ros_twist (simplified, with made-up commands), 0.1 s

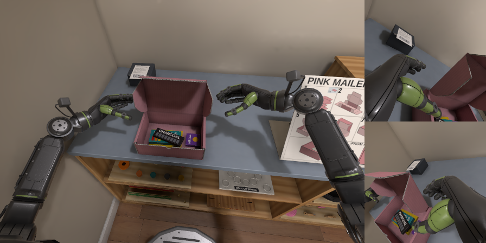R 516 -90 178, -25 85 -45, 96 27 -2, 68, tips 15 7 125, 21 89 126, 4 91 126, -12 89 122, -27 89 109. L 523 249 123, 23 -95 -23, -97 -23 0, 95, tips 15 8 124, 21 -102 126, 4 -103 125, -13 -103 122, -28 -102 103. Base. Head 6 50. Camera 97 8 575, 64 7 -77, 10 -99 0

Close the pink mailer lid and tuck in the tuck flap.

right_twist: {linear: {x: 0.148, y: 0.083, z: 0.036}, angular: {x: -0.33, y: 0.03, z: 0.63}}
right_gripper: {position: 0.053}
right_thumb: {thumb_x: 0.000, thumb_y: 0.035, thumb_z: 0.000}
right_index: {index_x: 0.000, index_y: -0.047, index_z: -0.001}
right_middle: {middle_x: 0.000, middle_y: -0.024, middle_z: -0.010}
right_ring: {ring_x: 0.000, ring_y: -0.029, ring_z: 0.000}
right_little: {little_x: 0.000, little_y: 0.000, little_z: 0.000}
left_twist: {linear: {x: 0.032, y: -0.004, z: 0.053}, angular: {x: 0.35, y: -0.01, z: -0.66}}
left_gripper: {position: 0.089}
left_thumb: {thumb_x: 0.001, thumb_y: -0.042, thumb_z: -0.001}
left_index: {index_x: 0.007, index_y: 0.024, index_z: -0.003}
left_middle: {middle_x: 0.000, middle_y: 0.018, middle_z: 0.000}
left_ring: {ring_x: 0.001, ring_y: 0.033, ring_z: 0.001}
left_little: {little_x: 0.000, little_y: 0.033, little_z: 0.014}
cmd_vel: {linear: {x: 0.000, y: 0.000}, angular: {z: 0.00}}
head: {pan: 0.00, tilt: 0.00}
